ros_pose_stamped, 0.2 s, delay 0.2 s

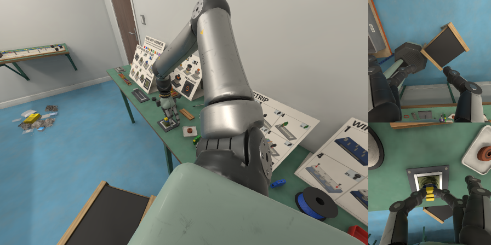R 456 -572 59, -2 1 -100, -90 44 3, 9, tips 0 -14 144, 23 79 145, 0 13 145, -23 80 144. L 454 149 214, 0 0 -100, 82 -57 0, 57, tips 0 38 145, 23 -102 130, 0 -36 146, -23 -99 133. Base. Head -63 43. Camera 92 -75 588, 33 -65 -69, -89 -46 0
right_pose: {position: {x: 0.4558, y: -0.5718, z: 0.0587}, orientation: {x: 0.528, y: -0.849, z: -0.011, w: 0.008}}
right_gripper: {position: 0.0094}
right_thumb: {thumb_x: 0.0000, thumb_y: -0.0142, thumb_z: 0.1442}
right_index: {index_x: 0.0230, index_y: 0.0786, index_z: 0.1449}
right_middle: {middle_x: 0.0000, middle_y: 0.0129, middle_z: 0.1455}
right_ring: {ring_x: -0.0230, ring_y: 0.0804, ring_z: 0.1444}
left_pose: {position: {x: 0.4541, y: 0.1489, z: 0.2137}, orientation: {x: -0.886, y: -0.463, z: 0.000, w: 0.001}}
left_gripper: {position: 0.0565}
left_thumb: {thumb_x: 0.0000, thumb_y: 0.0381, thumb_z: 0.1445}
left_index: {index_x: 0.0230, index_y: -0.1022, index_z: 0.1296}
left_middle: {middle_x: 0.0000, middle_y: -0.0361, middle_z: 0.1462}
left_ring: {ring_x: -0.0230, ring_y: -0.0987, ring_z: 0.1326}
base: {forward: 0.0000, left: 0.0000, turn_left: 0.000}
head: {pan: -1.094, tilt: 0.756}

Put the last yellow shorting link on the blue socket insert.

right_pose: {position: {x: 0.4564, y: -0.5716, z: 0.0529}, orientation: {x: 0.528, y: -0.849, z: -0.010, w: 0.008}}
right_gripper: {position: 0.0000}
right_thumb: {thumb_x: 0.0000, thumb_y: -0.0016, thumb_z: 0.1388}
right_index: {index_x: 0.0230, index_y: 0.0784, index_z: 0.1447}
right_middle: {middle_x: 0.0000, middle_y: -0.0089, middle_z: 0.1355}
right_ring: {ring_x: -0.0230, ring_y: 0.0773, ring_z: 0.1446}
left_pose: {position: {x: 0.4543, y: 0.1488, z: 0.2136}, orientation: {x: -0.886, y: -0.463, z: 0.000, w: 0.001}}
left_gripper: {position: 0.0572}
left_thumb: {thumb_x: 0.0000, thumb_y: 0.0386, thumb_z: 0.1444}
left_index: {index_x: 0.0230, index_y: -0.1022, index_z: 0.1297}
left_middle: {middle_x: 0.0000, middle_y: -0.0365, middle_z: 0.1463}
left_ring: {ring_x: -0.0230, ring_y: -0.1028, ring_z: 0.1286}
base: {forward: 0.0001, left: 0.0000, turn_left: 0.000}
